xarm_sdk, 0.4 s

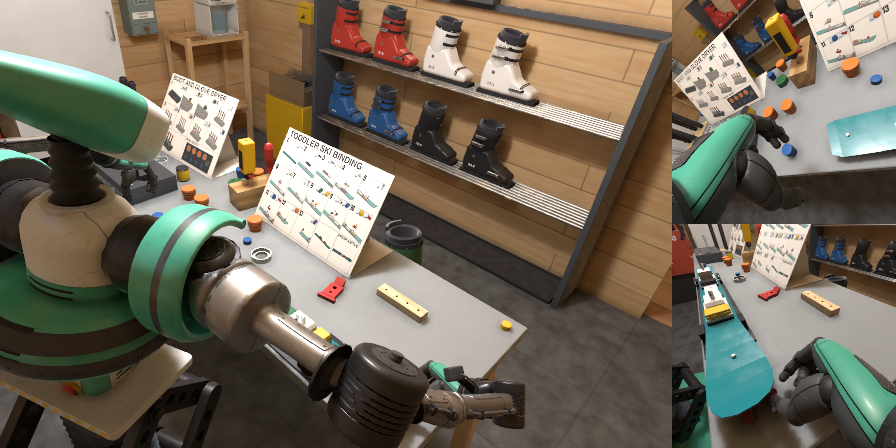R 229 -514 34, -23 59 -77, 93 36 1, 10, tips 15 29 124, 15 64 125, 6 44 74, -10 40 66, -21 39 59. L 434 300 171, 0 1 -100, -100 0 0, 63, tips 15 -8 125, 24 -85 125, 6 -86 126, -10 -40 66, -22 -39 60. Base. Camera -371 -571 817, 78 30 -55, 39 -92 5
right.set_servo_cartesian([229.0, -514.2, 33.8, 179.4, -39.3, 111.8])
right.set_gripper_position(90)
right.move_thumb(14.8, 28.7, 124.1)
right.move_index(15.1, 64.2, 124.9)
right.move_middle(6.1, 43.5, 74.2)
right.move_ring(-10.0, 40.1, 65.9)
right.move_little(-21.4, 38.8, 59.5)
left.set_servo_cartesian([434.3, 299.6, 171.2, 180.0, 0.6, -90.2])
left.set_gripper_position(554)
left.move_thumb(14.8, -8.1, 124.6)
left.move_index(23.8, -85.5, 125.4)
left.move_middle(6.3, -85.9, 125.6)
left.move_ring(-9.7, -40.0, 66.1)
left.move_little(-21.6, -39.3, 59.6)
base.move(0.0, 0.0, 0.0)

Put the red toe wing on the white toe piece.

right.set_servo_cartesian([226.4, -508.2, 25.1, 179.4, -39.2, 111.8])
right.set_gripper_position(93)
right.move_thumb(14.9, 28.5, 124.2)
right.move_index(14.8, 64.8, 125.0)
right.move_middle(6.1, 43.4, 74.0)
right.move_ring(-10.0, 40.1, 66.0)
right.move_little(-21.1, 38.8, 59.5)
left.set_servo_cartesian([434.4, 299.7, 171.1, 180.0, 0.6, -90.1])
left.move_thumb(14.8, -7.9, 124.6)
left.move_index(23.8, -84.8, 125.4)
left.move_middle(6.3, -85.2, 125.6)
left.move_little(-21.4, -39.4, 59.6)
